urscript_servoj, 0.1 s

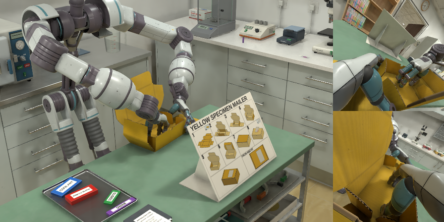R joints 112 30 -129 90 -32 42 104, 620 -36 904, -16 -1 -99, -16 99 2, 73, tips 22 11 153, 30 105 155, 7 104 153. L joints 52 62 -74 112 126 6 6, 592 100 911, 6 -92 -38, -100 -6 0, 119, tips 19 35 139, 29 -149 139, 6 -152 139. Torso joints 529. Base. Camera 1962 -1329 1905, -63 65 -42, 72 69 -2
servoj([1.9560, 0.5223, -2.2492, 1.5699, -0.5600, 0.7374, 1.8182]) # right
rq_move(98) # right
set_thumb([0.022, 0.011, 0.153]) # right
set_index([0.030, 0.105, 0.155]) # right
set_middle([0.007, 0.104, 0.153]) # right
servoj([0.9149, 1.0782, -1.2994, 1.9630, 2.2064, 0.1075, 0.1069]) # left
rq_move(0) # left
set_thumb([0.019, 0.035, 0.139]) # left
set_index([0.029, -0.149, 0.139]) # left
set_middle([0.006, -0.152, 0.139]) # left
set_torso([0.529])
set_base([0.000, 0.000, 0.0000])

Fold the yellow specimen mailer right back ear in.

servoj([1.9488, 0.5177, -2.2531, 1.5599, -0.5598, 0.7401, 1.8192]) # right
rq_move(97) # right
set_middle([0.006, 0.105, 0.155]) # right
servoj([0.9410, 1.0760, -1.3273, 1.9621, 2.2241, 0.1217, 0.1000]) # left
set_thumb([0.022, 0.033, 0.139]) # left
set_index([0.030, -0.149, 0.140]) # left
set_middle([0.006, -0.151, 0.139]) # left
set_base([0.000, 0.000, -0.0003])
